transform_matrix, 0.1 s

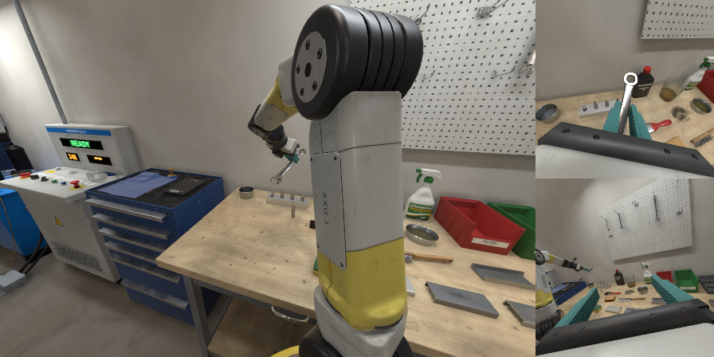R 455 -268 439, 34 94 -7, 94 -34 -2, 110. L 327 682 338, 70 36 -62, 38 -92 -10, 19. Camera -96 83 540, 42 83 -37, 89 -45 0
right matrix: 0.045 0.939 0.340 0.455 0.058 -0.342 0.938 -0.268 0.997 -0.023 -0.070 0.439; gripper: 0.110
left matrix: 0.601 0.384 0.700 0.327 0.166 -0.918 0.361 0.682 0.781 -0.100 -0.616 0.338; gripper: 0.019

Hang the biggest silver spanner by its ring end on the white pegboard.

right matrix: 0.044 0.940 0.339 0.455 0.058 -0.342 0.938 -0.269 0.997 -0.022 -0.069 0.439
left matrix: 0.551 0.399 0.733 0.363 0.134 -0.909 0.394 0.679 0.824 -0.119 -0.554 0.380; gripper: 0.000
